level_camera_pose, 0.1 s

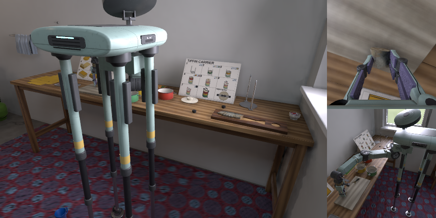R -545 507 1681, 0 100 0, -100 0 4, 38. Base. Camera 548, 1 40 92, 100 -2 0
R364627670500600500400500504038 B500500500

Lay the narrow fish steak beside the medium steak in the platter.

R364624670500600500400500504034
